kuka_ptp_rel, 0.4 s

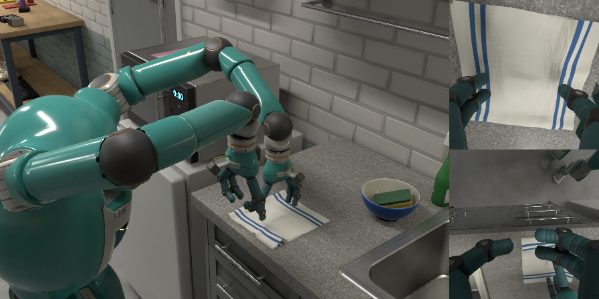R joints 121 53 -90 96 -64 84 110, 458 -82 162, -2 2 -100, -71 70 2, 24, tips 0 -21 129, 12 20 131, -12 20 131. L joints 119 44 -110 85 -65 65 -76, 527 103 39, 2 0 -100, -65 -76 -2, 89, tips 0 54 146, 12 -53 147, -12 -52 147. Torso joints 468. Camera 600 -1042 805, -16 87 -46, 99 17 -2

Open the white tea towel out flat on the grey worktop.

R: PTP_REL {A1 0.02, A2 0.03, A3 0.01, A4 0.10, A5 0.00, A6 -0.02, A7 0.07}
R: GRIP(24.5)
L: PTP_REL {A1 -0.01, A2 -1.27, A3 -0.69, A4 -4.62, A5 1.93, A6 1.06, A7 9.28}
L: GRIP(63.8)
L: SET_thumb({thumb_x 0.0, thumb_y -7.1, thumb_z -1.2})
L: SET_index({index_x 0.0, index_y 15.5, index_z -13.7})
L: SET_middle({middle_x 0.0, middle_y 16.2, middle_z -14.5})
